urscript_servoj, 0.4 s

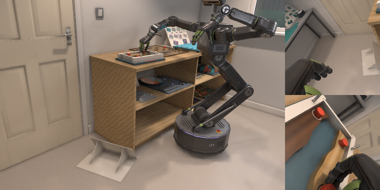R joints 105 48 -111 100 72 -47 22, 567 -206 887, 13 -19 -97, 82 57 0, 21, tips 15 28 124, 24 63 125, 7 64 125, -9 40 59, -20 38 54. L joints 67 121 -38 125 110 -72 14, 283 432 1057, 0 0 -100, -100 0 0, 96, tips 15 12 123, 21 -106 124, 4 -106 125, -13 -107 122, -28 -104 102. Torso joints 324. Base. Camera 840 1793 1254, -13 -92 -37, -99 12 3
servoj([1.8374, 0.8444, -1.9398, 1.7409, 1.2622, -0.8262, 0.3777]) # right
rq_move(200) # right
set_thumb([0.015, 0.028, 0.124]) # right
set_index([0.024, 0.063, 0.125]) # right
set_middle([0.007, 0.064, 0.125]) # right
set_ring([-0.009, 0.040, 0.059]) # right
set_little([-0.020, 0.038, 0.054]) # right
servoj([1.1647, 2.1110, -0.6683, 2.1899, 1.9145, -1.2490, 0.2513]) # left
rq_move(0) # left
set_thumb([0.015, 0.012, 0.123]) # left
set_index([0.021, -0.106, 0.124]) # left
set_middle([0.004, -0.106, 0.125]) # left
set_ring([-0.013, -0.107, 0.122]) # left
set_little([-0.028, -0.104, 0.102]) # left
set_torso([0.324])
set_base([0.000, 0.000, 0.0000])

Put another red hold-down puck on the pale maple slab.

servoj([1.8250, 0.8445, -1.9421, 1.7398, 1.2471, -0.8164, 0.3850]) # right
rq_move(239) # right
set_thumb([0.016, 0.039, 0.121]) # right
set_index([0.023, 0.058, 0.124]) # right
set_middle([0.006, 0.058, 0.123]) # right
